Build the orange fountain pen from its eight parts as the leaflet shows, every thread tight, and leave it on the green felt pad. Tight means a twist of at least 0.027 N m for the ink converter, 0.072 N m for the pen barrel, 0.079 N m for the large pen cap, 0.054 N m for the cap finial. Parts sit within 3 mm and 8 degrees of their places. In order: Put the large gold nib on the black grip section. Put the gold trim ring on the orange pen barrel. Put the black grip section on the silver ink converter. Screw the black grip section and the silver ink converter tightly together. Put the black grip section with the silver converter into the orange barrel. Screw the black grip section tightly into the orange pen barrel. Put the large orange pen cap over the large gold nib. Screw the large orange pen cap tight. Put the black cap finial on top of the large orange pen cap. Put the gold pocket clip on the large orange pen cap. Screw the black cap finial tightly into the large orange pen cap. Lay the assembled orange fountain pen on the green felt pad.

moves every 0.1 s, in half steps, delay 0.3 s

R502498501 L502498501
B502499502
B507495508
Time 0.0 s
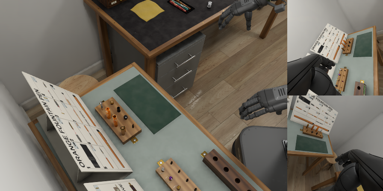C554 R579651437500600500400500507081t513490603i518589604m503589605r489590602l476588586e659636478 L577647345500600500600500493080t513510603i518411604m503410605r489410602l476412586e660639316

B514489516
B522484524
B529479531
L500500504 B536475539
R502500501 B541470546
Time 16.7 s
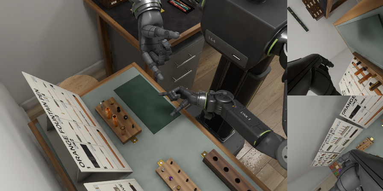C554 R508593342546479414488595471061t513489603i513589604m505537562r491533556l482532550e497582462 L519697384410514460541501409061t513511603i513411604m505463562r491467556l482467550e604665321

R433654521528604269500e462548494
R440676537526608280500
R447684548523614297500e468550487
R456686553520618316500e471552479
R464680560516622334500e475550474
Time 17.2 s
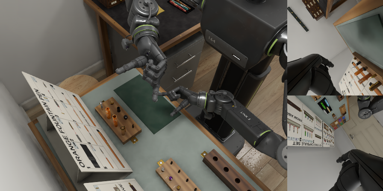C554 R493614340447502415582528450061t513489603i513589604m505537562r491533556l482532550e489591461 L519697384410514460541500409061t513511603i513411604m505463562r491467556l482467550e604665321

R475670564513622356500e476552473
R485656570513620376500
R495640573513614397500e482548478
R503622575512606415500
R508604571511596433500
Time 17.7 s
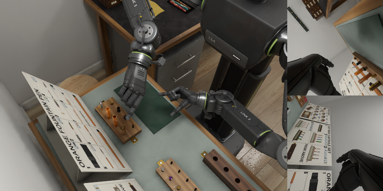C554 R485652352452581468511469405061t513489603i513589604m505537562r491533556l482532550e483602458 L519697384410514460541500409061t513511603i513411604m505463562r491467556l482467550e604665321

R509584565512582447500
R511566554511568460500
R509548544509552473500
R507532532507536483500
R505518519505522491500
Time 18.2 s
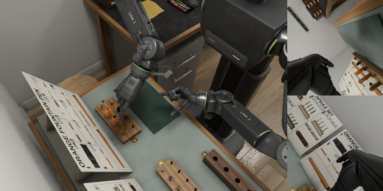C554 R486675366490599495438490422061t513489603i513589604m505537562r491533556l482532550e480611456 L519697384410514460541500409061t513511603i513411604m505463562r491467556l482467550e604665321

hold
hold
hold
hold
hold
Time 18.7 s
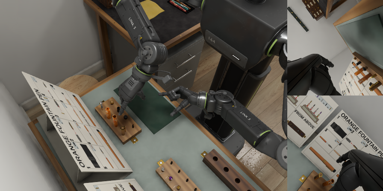C554 R488681371500600500423500437061t513489603i513589604m505537562r491533556l482532550e479614454 L519697384410514460541500409061t513511603i513411604m505463562r491467556l482467550e604665321

hold
hold
R502498504
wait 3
Li500501500
R502506501t500505501i500496501 L501502503t500495501i500505501
R502514501t500507501i500493501 L500506504t500493501i500507501
R502522501t500508501i500494501 L501508507t500492501i500508501
R502526501t500509502i500486501m500500499r500501499l501501499 L500510509498500499500t500492500i500507500
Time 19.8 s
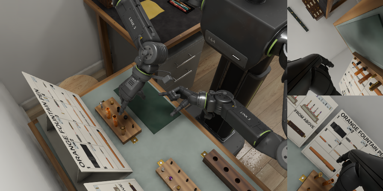C554 R488680372500600500422500437061t513490603i513589604m505537562r491533556l482532550e479614454 L519697384410514460541500409060t513510603i513412604m505463562r491467556l482467550e604665321

R501528503t500502500i500497500m500499500l501500500 L500510509i500506500
R501530503t500506500i500494500m500500501e498512492 L501510507t500494500i500507500
R501528503t500508499i500493499m500500501 L501510507t500490500i500511500
R502528501t500510500i500488500 L501510507t500487500i500513500
R502528501498500499500t500510500i500488500 L501510507t500489500i500513500
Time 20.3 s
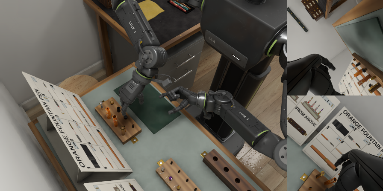C554 R488685372500600500423500437044t513500605i513576606m505536562r491534555l482533550e478616453 L518699385410514459541500409043t513499604i513423605m505463562r491467556l482467550e603667321

R502528501t500510500i500488500 L499510506t500491500i500512500
R502528501t500508500i500490500 L499510506t500491500i500504500
R501526503t500509500i500495500 L498510508t500492500i500504500
R501520503t500503499i500496499 Lt500497499i500505499
Rt501514497i502485496m500500498r500500499l500500498 Lt501486496i502519495m500500498r500500498l500500498
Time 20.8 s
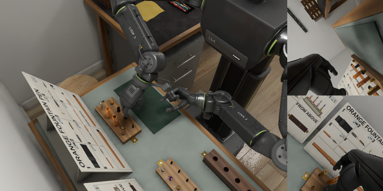C554 R488691371500600500422500437022t513514605i513560605m505536563r491534555l483532550e478619452 L518701386410514459541500409019t513484604i513441605m505463562r491467556l482467550e603668322

Rt500502500i500499500m500500499r500500501l500501500 Lt500498500i500501500m501500500r500499500l500501500
Rt500506499i500497499r500499500 Lt501488497i501509497m500500499r500500499l500500499
Rt501517495i502487495m500500498r500500498l500500499 Lt499505502i498491503m500500501r500500501l500500501
Rt500499500i499504501m500500501r501500500l500499500
Rr500500501 Li499492502
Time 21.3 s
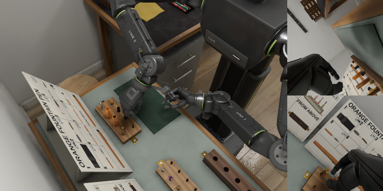C554 R488694372500600500422500437007t513524604i514550604m505537562r492534555l482533550e477621452 L518702387410514459541500409003t513473603i514451604m505463561r492466555l482467549e602669323

Rt499490503l500500501
R502502501 Lt500501500
R501516503
R501534505
R501552507e497528489
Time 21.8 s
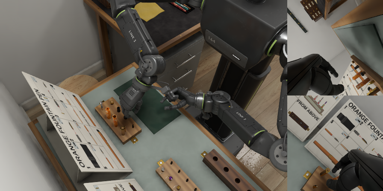C554 R488694372500600500422500437009t513524604i513555605m505537563r492533556l482532550e477621451 L518702387410514459541500409010t512477604i513445605m505463562r492466555l482467550e602669323

R501564507
R501572507
R501574507
R501564507
R501552507
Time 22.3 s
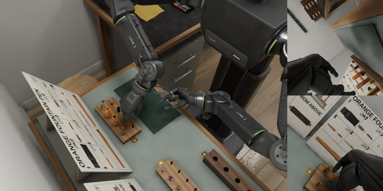C554 R488702372500600500422500437011t513523605i513555605m505537563r492533556l482533550e477625450 L518702387410514459541500409010t512477604i513444605m505463562r492466555l482467550e602669323

R501534505e501518494
hold
hold
L502498501
hold
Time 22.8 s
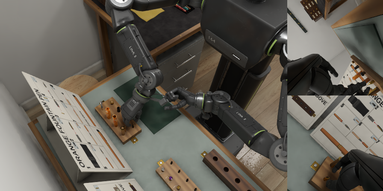C554 R487713373500600500422500437011t513523605i513555605m505537563r492533556l482533550e476633449 L518702387410514459541500409010t512477604i513444605m505463562r492466555l482467550e602669323

hold
R501508503
R501516503502498501500
R501524503
R501524503
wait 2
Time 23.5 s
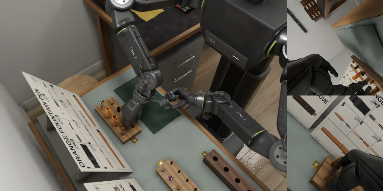C554 R487715373500600500423500437011t513523605i513555605m505537563r492533556l482533550e477633448 L518702387410514459541500409010t512477604i513444605m505463562r492466555l482467550e602670323

R502502501
Rt500504500i500498500
R502500501t500506500i500496500
Rt500506500i500496500
Rt500506500i500495500
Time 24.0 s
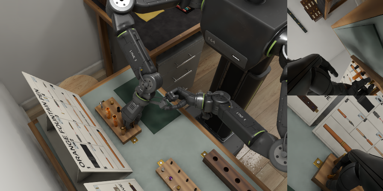C554 R487718373500600500423500436011t513523605i513555605m505537563r492533556l482533550e477635448 L518702387410514459541500409010t512477604i513444605m505463562r492466555l482467550e602670323

Ri501495500
Rt500503499i500497499
Rt500508498i501493498m500500498r500501498l500500499
Rt501511496i502490496m500500497r500500497l501500498
hold
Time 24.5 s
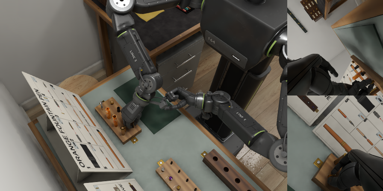C554 R487718373500600500423500436000t513530605i513550605m505537563r492533556l482533550e477635447 L518702387410514459541500409010t512477604i513444605m505463562r492466555l482467550e602670323

Rm500500497r500500498l501500498
Ri501491497m500500497r500500498l501500498
Rr500500498
Rm500500497r500500498l500500498
hold
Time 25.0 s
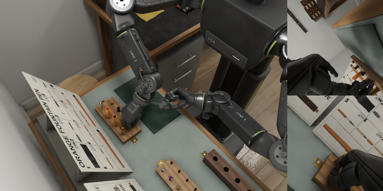C554 R487718373500600500423500436000t513533604i514548605m505537560r492534553l483533548e477635447 L518702387410514459541500409010t512477604i513444605m505463562r492466555l482467550e602670323

Rm500500497r500500498l500500498
hold
Rm500500498r500500498l500501498
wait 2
R502478501t502509497m500501499r500501499l500501499
R502456501
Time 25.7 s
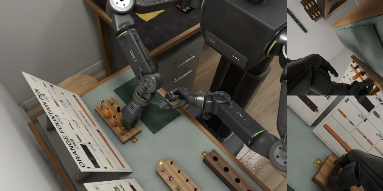C554 R487718373500600500423500436000t513533604i514548605m506537554r492533549l482534544e477635447 L518702387410514459541500409010t512477604i513444605m505463562r492466555l482467550e602670323

R500428504e498452515
R492412514
R470418540r499501499l500501500
R447438569
R428462590e482472612
R423484594
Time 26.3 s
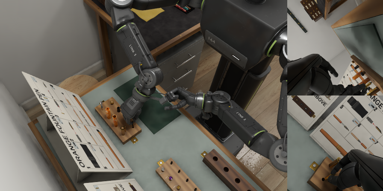C554 R487709374500600500423500436000t513533604i514548605m506538553r492534548l482535543e476630450 L518702387410514459541500409010t512477604i513444605m505463562r492466555l482467550e602669323

R438504577
R460522553
R480524530
hold
hold
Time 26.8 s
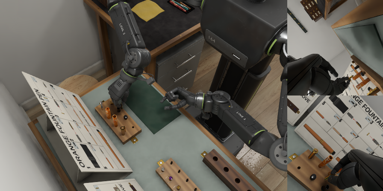C554 R475702388500600500423500436000t513533604i514548605m506538553r491535547l482535543e473625469 L518702387410514459541500409010t512477604i513444605m505463562r492466555l482467550e602669323

hold
hold
R503502502498500503500
R503504502495500504500
R502508504494500506500e497526510
